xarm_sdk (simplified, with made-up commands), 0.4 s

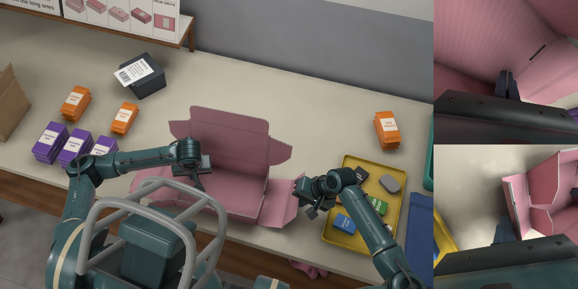R 449 -205 35, -2 48 -88, -4 88 48, 0. L 461 109 17, 22 9 -97, -39 92 0, 2. Base. Camera -224 -235 1305, 52 20 -83, 32 -95 -3
right.set_servo_cartesian([448.7, -204.5, 35.0, 151.3, 0.0, -177.5])
right.set_gripper_position(0)
left.set_servo_cartesian([460.8, 109.4, 16.7, 179.9, 13.9, -157.1])
left.set_gripper_position(18)
base.move(0.0, 0.0, 0.0)

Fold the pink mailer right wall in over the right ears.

right.set_servo_cartesian([448.3, -169.8, 68.8, 129.4, -0.1, -177.6])
right.set_gripper_position(131)
left.set_servo_cartesian([459.0, 106.7, 5.8, 179.7, 13.1, -158.3])
left.set_gripper_position(1)
